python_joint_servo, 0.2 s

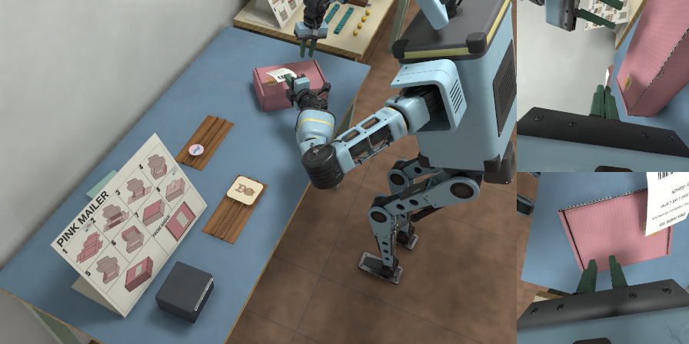R joints 136 11 -116 84 -67 66 -70, 538 -12 963, 5 9 -99, 71 70 10, 23. L joints 85 63 -88 127 -33 -31 -169, 527 154 966, 81 -58 -11, -8 7 -99, 0. Torso joints 419. Base. Camera -68 1337 2041, 33 -55 -77, -86 -52 0
right.servo_j([2.369, 0.185, -2.024, 1.462, -1.169, 1.144, -1.220])
right.gripper.move(0.023)
left.servo_j([1.476, 1.102, -1.527, 2.214, -0.585, -0.536, -2.941])
left.gripper.move(0.000)
torso.move(0.419)
base.move(0.000, 0.000, 0.000)

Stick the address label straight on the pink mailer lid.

right.servo_j([2.351, 0.119, -2.034, 1.348, -1.158, 1.200, -1.257])
left.servo_j([1.588, 1.007, -1.665, 2.179, -0.605, -0.552, -2.895])
